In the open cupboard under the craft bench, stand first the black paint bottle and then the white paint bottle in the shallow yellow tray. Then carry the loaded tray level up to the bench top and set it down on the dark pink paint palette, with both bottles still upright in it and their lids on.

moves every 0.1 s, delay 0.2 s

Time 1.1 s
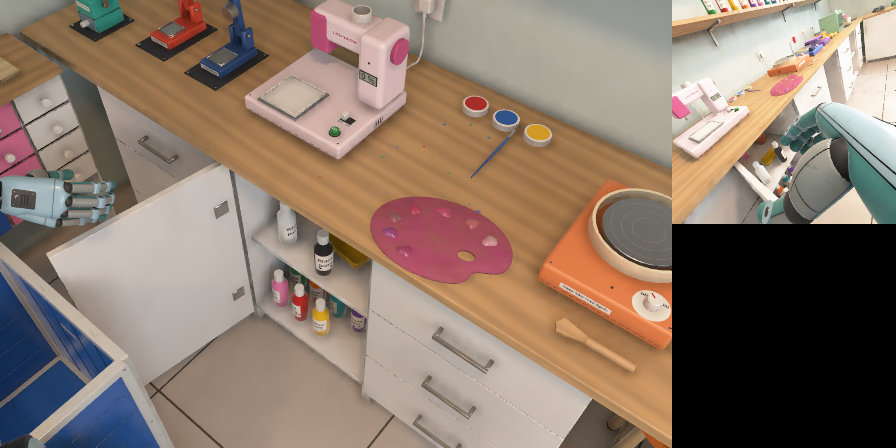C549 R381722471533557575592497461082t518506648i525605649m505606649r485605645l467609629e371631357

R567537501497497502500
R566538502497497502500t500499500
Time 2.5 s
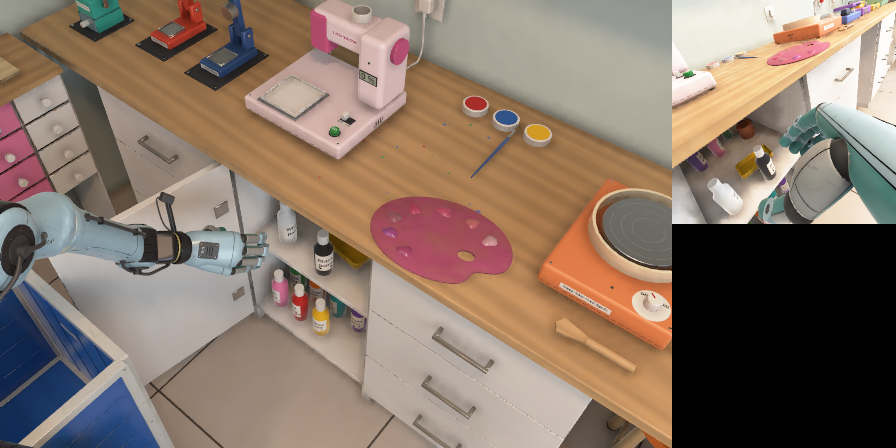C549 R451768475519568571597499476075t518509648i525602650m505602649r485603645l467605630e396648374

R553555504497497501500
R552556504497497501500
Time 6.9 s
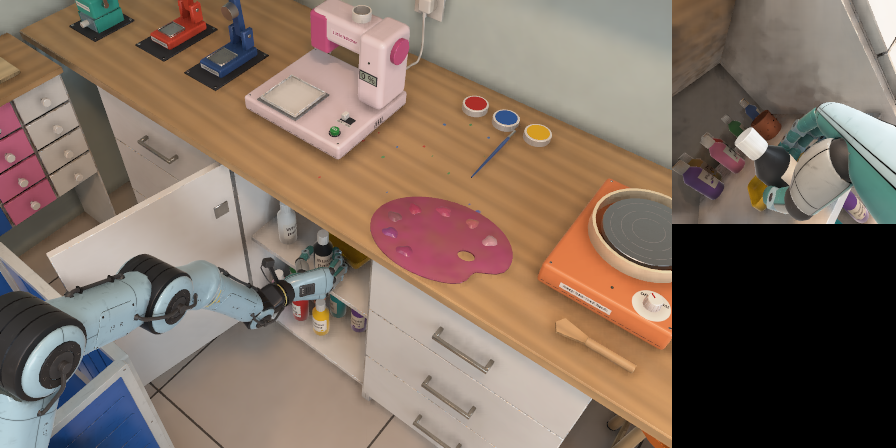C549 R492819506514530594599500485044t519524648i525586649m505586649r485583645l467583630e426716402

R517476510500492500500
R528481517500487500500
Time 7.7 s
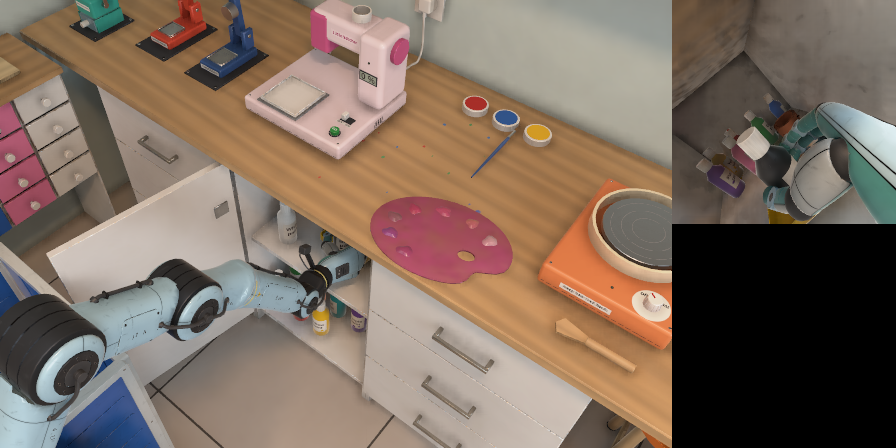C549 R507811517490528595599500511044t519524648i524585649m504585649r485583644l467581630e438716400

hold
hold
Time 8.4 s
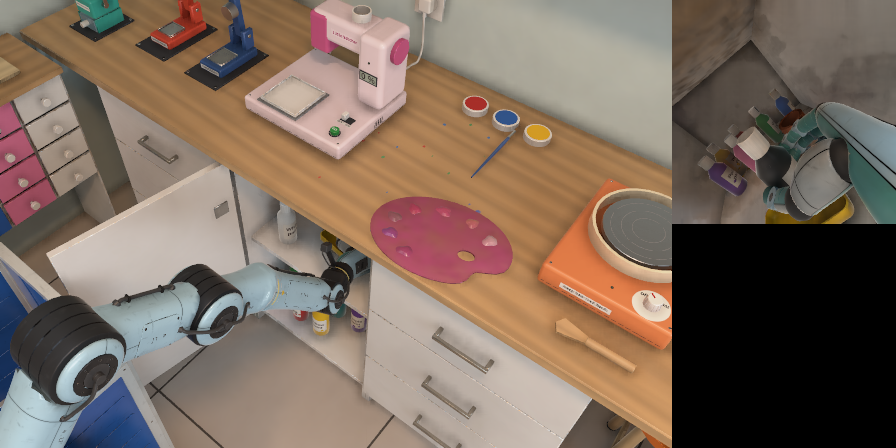C549 R513811519481529594598500520044t519524648i524585649m504585649r485583644l467581630e446720400

R497517500
R494517498
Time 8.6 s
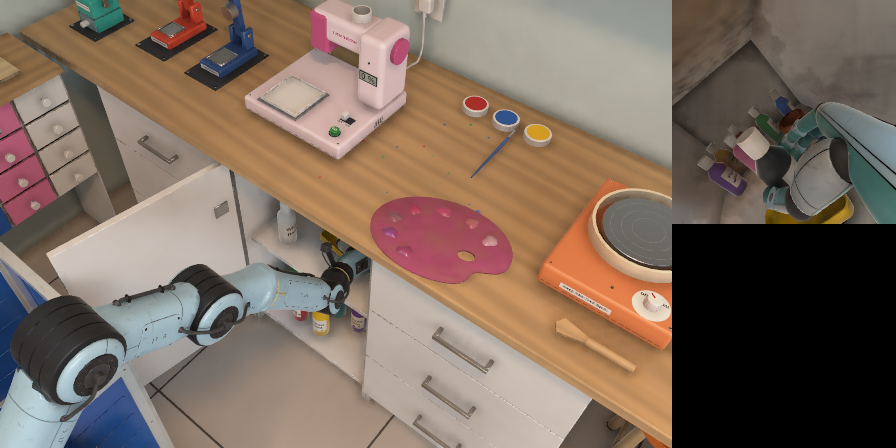C549 R513812519481529594598500520044t519524648i524585649m504585649r485583644l467581630e446720400

R489513496
R485507495
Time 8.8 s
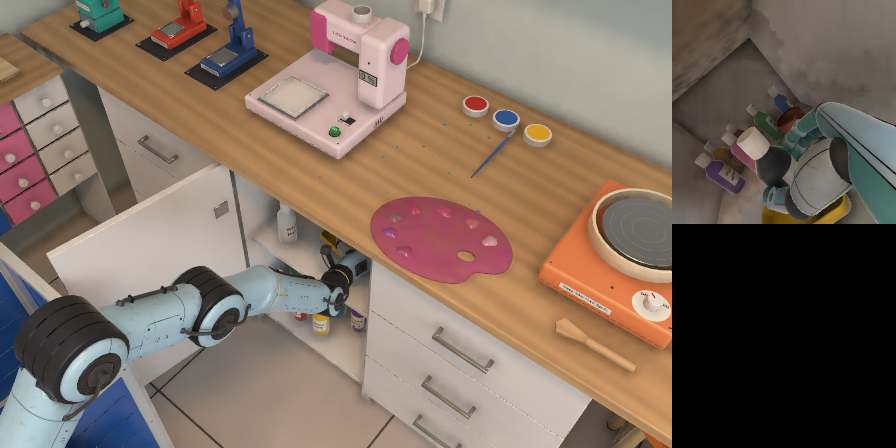C549 R513814519481529594598500520044t519524648i524585649m504585649r485583644l467581630e446722401

R482502495
R483500495
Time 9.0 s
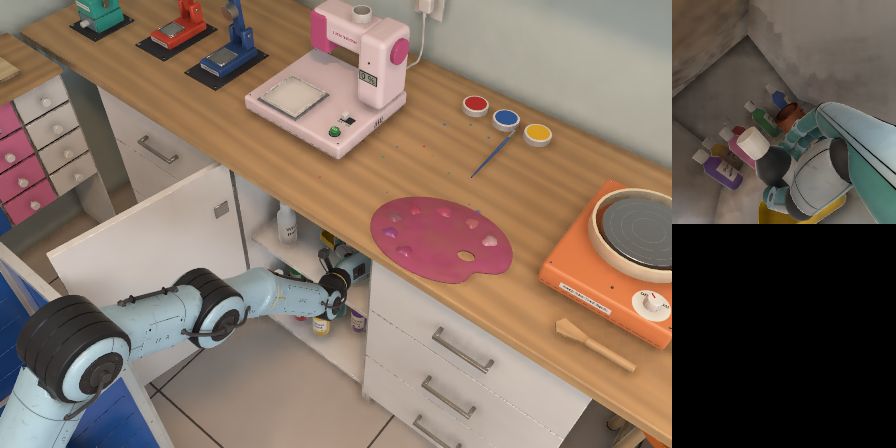C549 R511817519481529594598500520044t519524648i524585649m504585649r485583644l467581630e446724401

R488500496
Rt499519496i500489498r500499500
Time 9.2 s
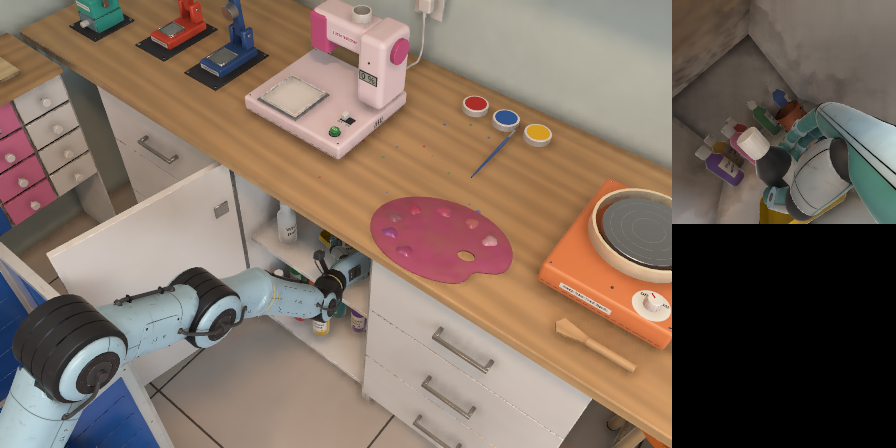C549 R508817518481529594598500520044t518524648i524585649m504585649r485583644l467581630e445723401

hold
hold
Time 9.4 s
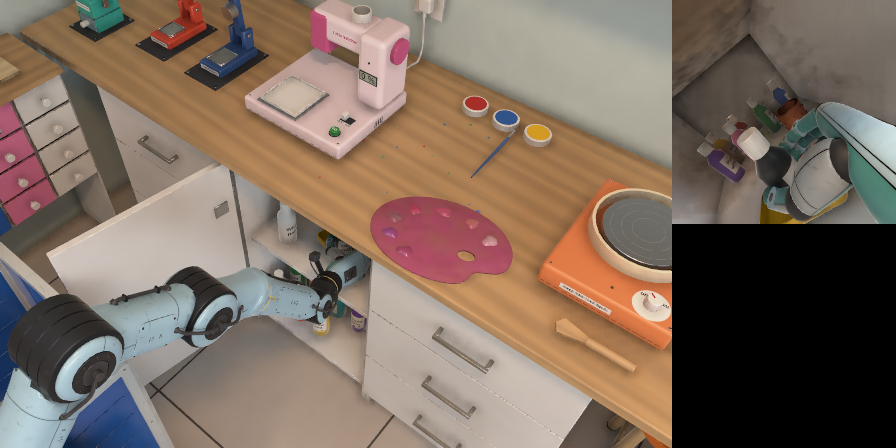C549 R506817517481530594598500520044t518524648i524585649m504585649r485583644l467581630e443722400

R498500504
R496500509
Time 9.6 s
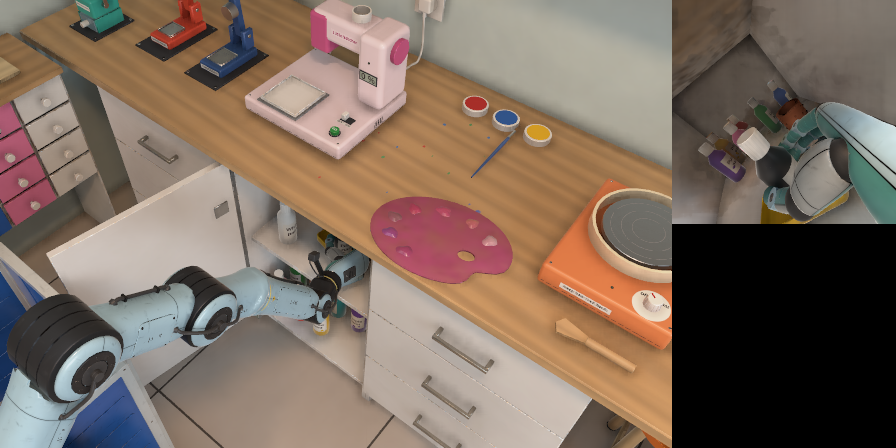C549 R506817517481529594598500520044t518523648i525585649m504586649r485583645l467581630e443722400

R493500514
R492500517
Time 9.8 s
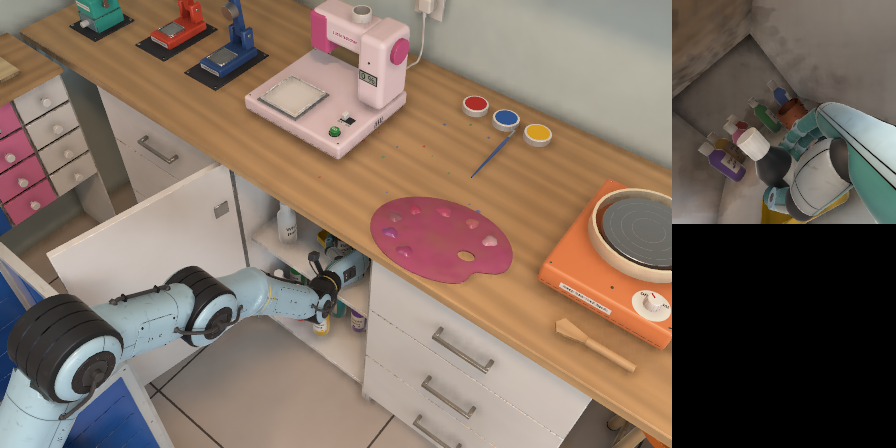C549 R506817518481529594598500520044t518523648i525585649m504586649r485583645l467581630e443722400

R492499519e493508507
R491500520
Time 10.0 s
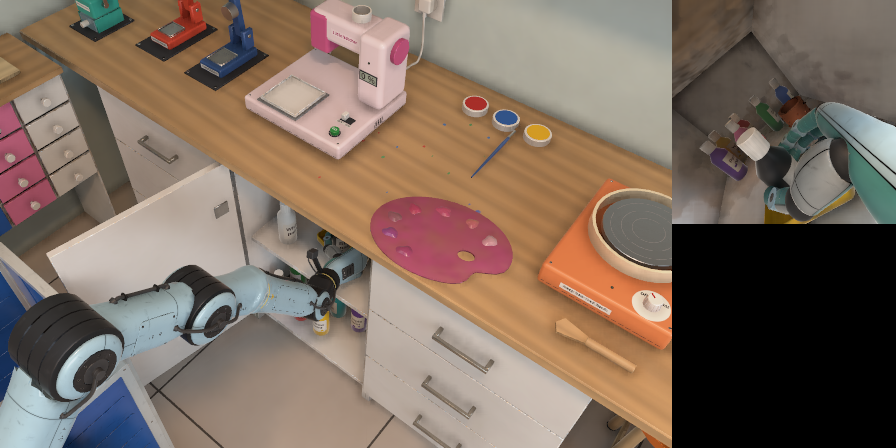C549 R505817520481529594598500520044t518523648i525585649m504586649r485583645l467581630e443723402

R491501519
R492500518
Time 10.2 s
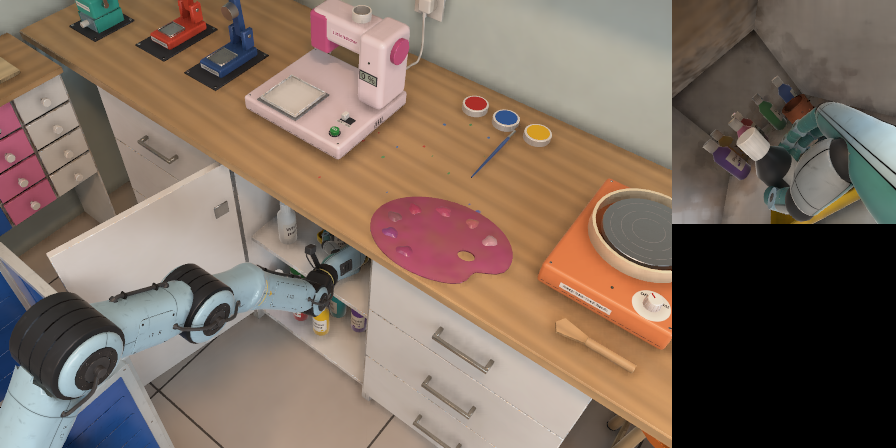C549 R503817523481529594598500520044t518523648i525585649m504586649r485583645l467581630e442723403

R494502514
R496503509m501492497
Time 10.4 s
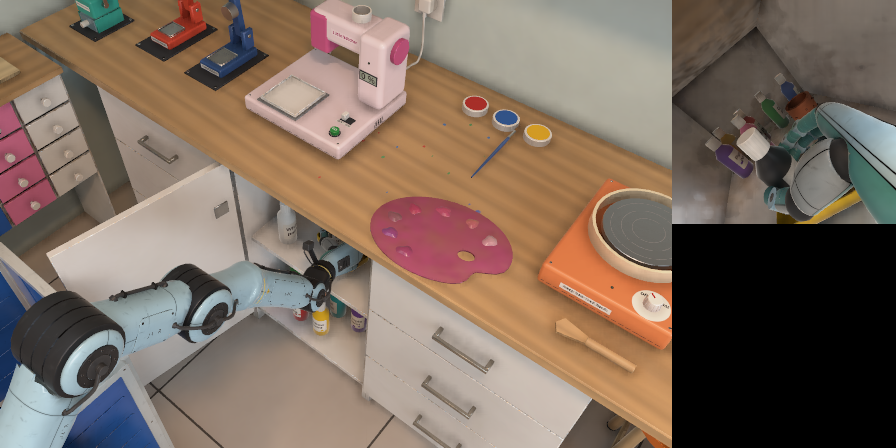C549 R502817526481529594598500520044t518523648i525585649m504586649r485583645l467581630e440725404

hold
R499501502
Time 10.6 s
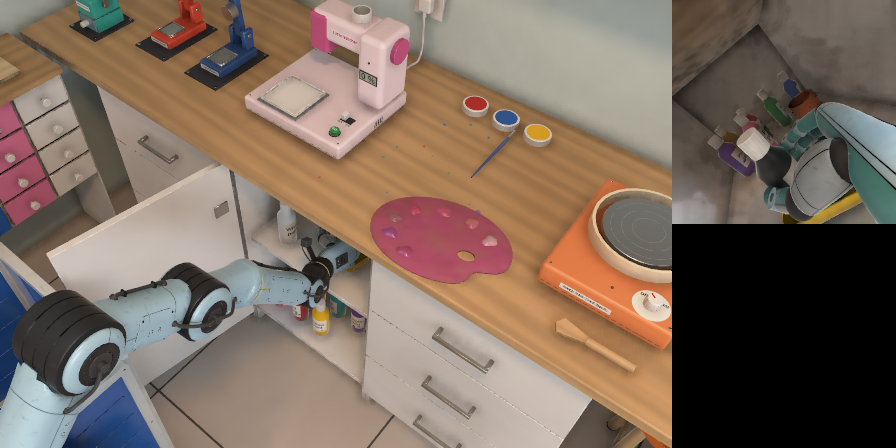C549 R501818528481529594598500520044t518523648i525585649m504586649r485583645l467581630e440726405

hold
hold
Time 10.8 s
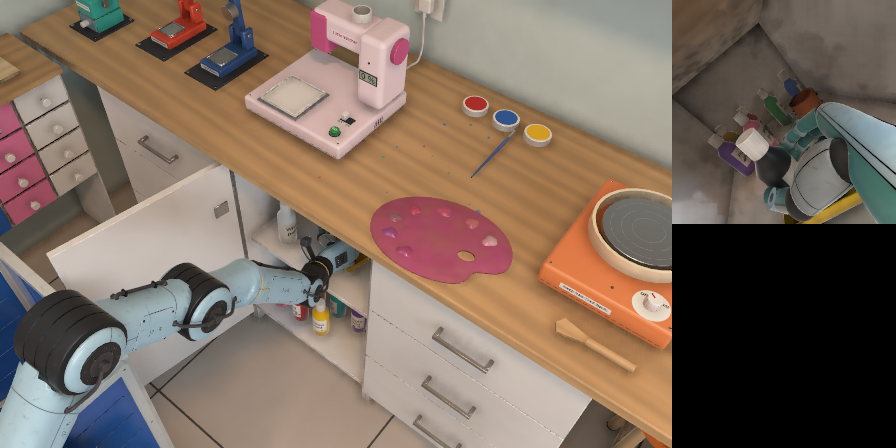C549 R501818529481529594598500520044t518523648i525585649m505585649r485583645l467581630e439727406

hold
R500501499t501515497i500492498m500494498
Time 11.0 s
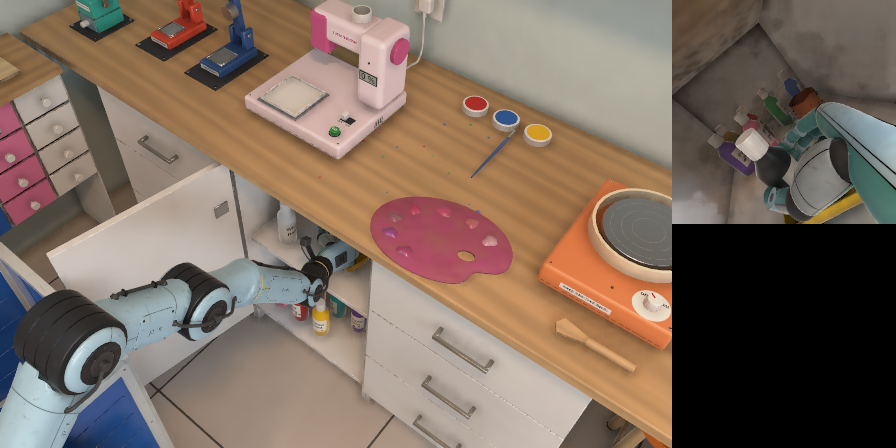C549 R501818529481529594598500520044t518523648i525585649m505585649r485583645l467581630e439727406

Rt500505500i500497500m500498500r500499500
R500501498t500499500i500501500m500501500r500501500
R500500498l500501500
R500500498i500501500m500501500r500501500l500502500
R501500498t499500500i500501500m500501500r500502500
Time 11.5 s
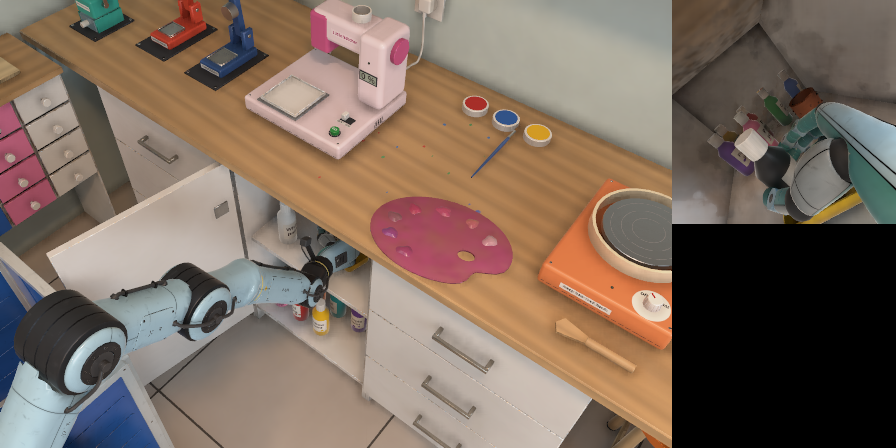C549 R501818529481529594598500520047t518522648i525586649m505586649r485583645l467581630e439727406

Rt499498500i500503500m500503500r500503500l500504500
R501499497t500494500i500507500m500506500r500509500l500508500
